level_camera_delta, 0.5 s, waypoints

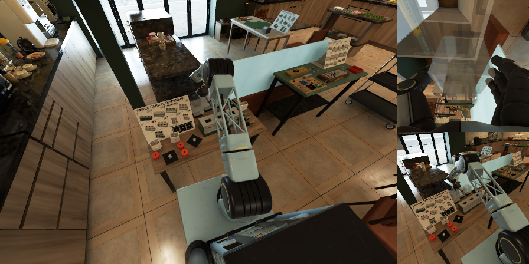R 88 816 982, 38 91 17, -40 0 92, 121, tips 0 -73 176, 30 71 178, 0 71 178, -30 71 178. Base. Camera 937, 0 80 60, 100 0 0

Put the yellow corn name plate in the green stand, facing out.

R498440498499500501501t500500500i500500500m500500500r500500500
